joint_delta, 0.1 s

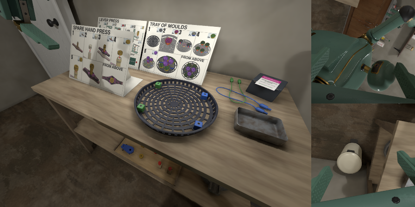R joints 138 8 65 101 12 127 15, 276 -568 251, 0 0 -100, 0 100 0, 110. L joints 119 52 -62 80 -64 124 3, 472 206 371, -40 -83 -39, -1 -42 91, 110. Torso joints 149. Base. Head 5 42. Camera 242 7 386, 74 6 -67, 9 -100 0

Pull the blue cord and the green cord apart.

R497500501502502499500500 L566601431596355416438500 T501 B500500500
